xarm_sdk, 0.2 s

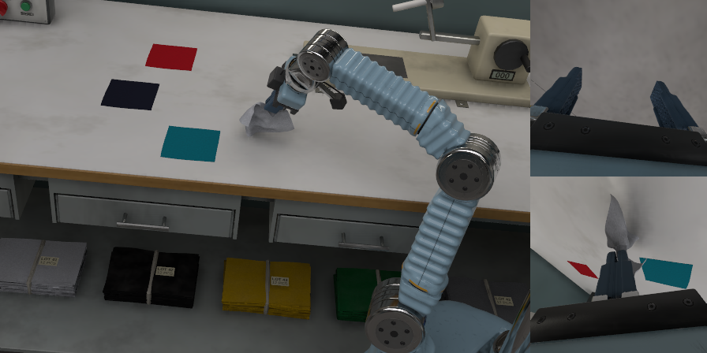R 36 -617 945, -12 -56 -82, 72 52 -45, 2. L 425 202 956, 0 0 -100, 0 100 0, 94. Camera 981 214 1768, -59 -51 -63, -72 69 11
right.set_servo_cartesian([36.5, -616.7, 944.6, -151.2, 20.0, 136.3])
right.set_gripper_position(19)
left.set_servo_cartesian([424.6, 202.3, 956.0, 179.9, -0.1, -180.0])
left.set_gripper_position(850)

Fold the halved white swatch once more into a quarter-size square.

right.set_servo_cartesian([49.0, -598.1, 926.3, -151.1, 19.9, 136.4])
right.set_gripper_position(28)
left.set_servo_cartesian([424.4, 202.6, 955.9, 180.0, 0.0, -180.0])
